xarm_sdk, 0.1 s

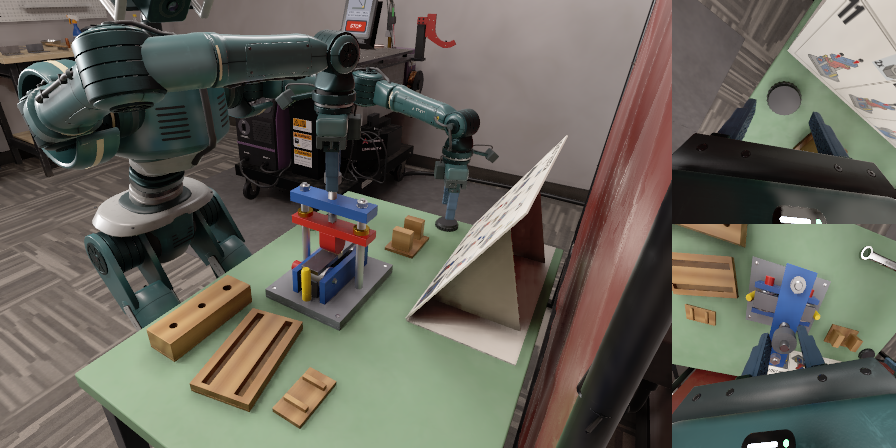R 457 2 232, 0 -1 -100, -48 88 -1, 37. L 565 365 55, 0 -1 -100, 42 -91 1, 75. Base. Camera 827 -572 522, -47 74 -49, 84 54 1
right.set_servo_cartesian([456.5, 2.2, 231.5, -179.7, -0.2, -151.4])
right.set_gripper_position(285)
left.set_servo_cartesian([565.3, 364.6, 55.4, 179.6, 0.1, 24.7])
left.set_gripper_position(577)
base.move(0.0, 0.0, 0.0)

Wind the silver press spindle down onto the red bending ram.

right.set_servo_cartesian([456.5, 2.2, 231.5, -179.7, -0.2, -125.4])
left.set_servo_cartesian([565.4, 364.7, 55.3, 179.6, 0.1, 24.7])
base.move(0.1, 0.0, 0.0)
